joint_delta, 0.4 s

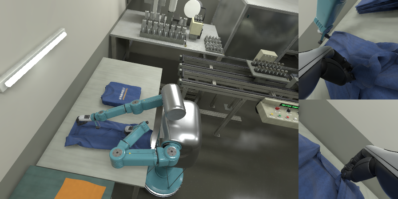R joints 81 -13 -74 11 -2 -14 73, 804 -9 36, 53 10 -84, 83 15 54, 0, tips 14 39 125, 22 48 125, 4 48 126. L joints 96 16 -102 133 41 -95 107, 381 6 53, 0 0 -100, -98 19 0, 0, tips 14 -37 124, 22 -51 126, 5 -51 124. Torso joints 224. Base. Camera 267 682 1219, 1 -69 -73, -98 -15 13

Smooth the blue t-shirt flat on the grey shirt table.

R502493501486498507501500t505533485i496480490m501489494 L511467505481515507496500t504471487i497519491m500508496 B500500500
